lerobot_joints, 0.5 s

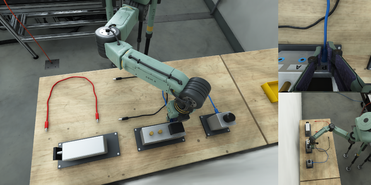R joints 35 103 -83 76 100 -99 42, 819 44 72, 1 0 -100, -1 100 0, 12. Torso joints 569. Camera 947 -171 675, -40 15 -90, 20 98 7
{"j1.pos": 34.9, "j2.pos": 102.9, "j3.pos": -83.2, "j4.pos": 76.2, "j5.pos": 100.5, "j6.pos": -98.9, "j7.pos": 42.5, "grip.pos": 10, "t1.pos": 568.9}

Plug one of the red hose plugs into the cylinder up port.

{"j1.pos": 34.6, "j2.pos": 102.8, "j3.pos": -83.3, "j4.pos": 75.5, "j5.pos": 100.7, "j6.pos": -99.4, "j7.pos": 42.2, "grip.pos": 29, "t1.pos": 569.0}
